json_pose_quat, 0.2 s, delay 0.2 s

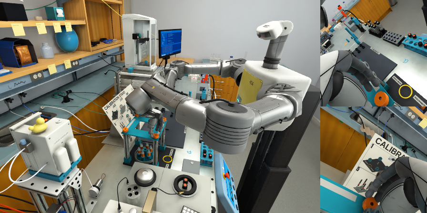R 698 -20 236, 1 -1 -100, 94 -34 1, 18, tips 16 33 134, 27 66 135, 7 69 135, -11 47 60. L 576 168 251, 0 0 -100, 43 90 0, 40, tips 14 -23 134, 25 -78 135, 7 -79 135, -11 -43 71. Base. Camera 528 829 731, 4 -89 -46, -100 -6 3
{"right": {"position": [0.698, -0.020, 0.236], "rotation": [0.005, 0.818, 0.575, 0.001], "gripper": 0.018, "thumb": [0.016, 0.033, 0.134], "index": [0.027, 0.066, 0.135], "middle": [0.007, 0.069, 0.135], "ring": [-0.011, 0.047, 0.060]}, "left": {"position": [0.576, 0.168, 0.251], "rotation": [0.000, 0.221, 0.975, -0.002], "gripper": 0.040, "thumb": [0.014, -0.023, 0.134], "index": [0.025, -0.078, 0.135], "middle": [0.007, -0.079, 0.135], "ring": [-0.011, -0.043, 0.071]}, "base": [0.000, 0.000, 0.000]}

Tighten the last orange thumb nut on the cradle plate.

{"right": {"position": [0.697, -0.018, 0.239], "rotation": [0.005, 0.821, 0.571, 0.000], "gripper": 0.021, "thumb": [0.016, 0.032, 0.134], "index": [0.026, 0.069, 0.135], "middle": [0.007, 0.071, 0.135]}, "left": {"ring": [-0.011, -0.044, 0.071]}}
